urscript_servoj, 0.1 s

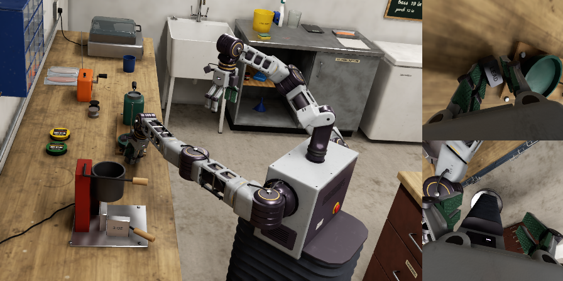R joints 122 17 -74 85 -59 115 -101, 430 12 444, 0 0 -100, 0 -100 0, 112. L joints 86 -6 -93 20 86 -66 106, 842 27 27, 34 -7 -94, 92 -18 35, 41. Torso joints 329. Camera -470 1454 1231, 47 -74 -49, -79 -59 14
servoj([2.1270, 0.2989, -1.2948, 1.4805, -1.0312, 2.0099, -1.7600]) # right
rq_move(0) # right
servoj([1.5045, -0.1013, -1.6246, 0.3518, 1.4943, -1.1445, 1.8525]) # left
rq_move(162) # left
set_torso([0.329])

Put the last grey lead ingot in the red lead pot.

servoj([1.5038, -0.1065, -1.6229, 0.3404, 1.4957, -1.1460, 1.8457]) # left
rq_move(219) # left
